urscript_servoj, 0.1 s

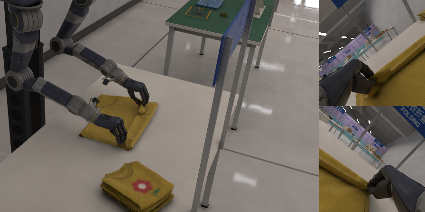R joints 23 -11 -19 91 37 -16 -44, 509 -164 36, 52 6 -85, 84 12 52, 0, tips 13 39 125, 21 50 125, 4 49 126, -12 47 122, -28 49 109. L joints 12 -20 -20 100 -33 -18 30, 454 134 40, 46 -1 -89, -89 -1 -46, 0, tips 16 -45 121, 20 -59 126, 4 -56 124, -12 -52 122, -28 -54 109. Torso joints 655. Base. Camera 1128 -1479 1051, -29 81 -50, 91 40 11
servoj([0.3999, -0.1879, -0.3378, 1.5798, 0.6451, -0.2746, -0.7682]) # right
rq_move(255) # right
set_thumb([0.013, 0.039, 0.125]) # right
set_index([0.021, 0.050, 0.125]) # right
set_middle([0.004, 0.049, 0.126]) # right
set_ring([-0.012, 0.047, 0.122]) # right
set_little([-0.028, 0.049, 0.109]) # right
servoj([0.2059, -0.3528, -0.3561, 1.7381, -0.5775, -0.3118, 0.5172]) # left
rq_move(255) # left
set_thumb([0.016, -0.045, 0.121]) # left
set_index([0.020, -0.059, 0.126]) # left
set_middle([0.004, -0.056, 0.124]) # left
set_ring([-0.012, -0.052, 0.122]) # left
set_little([-0.028, -0.054, 0.109]) # left
set_torso([0.655])
set_base([0.000, 0.000, 0.0000])

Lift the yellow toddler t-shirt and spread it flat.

servoj([0.3994, -0.1882, -0.3373, 1.5799, 0.6460, -0.2743, -0.7691]) # right
set_thumb([0.018, 0.066, 0.112]) # right
set_index([0.020, 0.036, 0.119]) # right
set_middle([0.004, 0.043, 0.122]) # right
set_ring([-0.013, 0.050, 0.122]) # right
set_little([-0.029, 0.052, 0.110]) # right
set_thumb([0.018, -0.060, 0.114]) # left
set_index([0.020, -0.045, 0.120]) # left
set_middle([0.004, -0.053, 0.122]) # left
set_ring([-0.012, -0.055, 0.122]) # left
set_little([-0.028, -0.057, 0.110]) # left
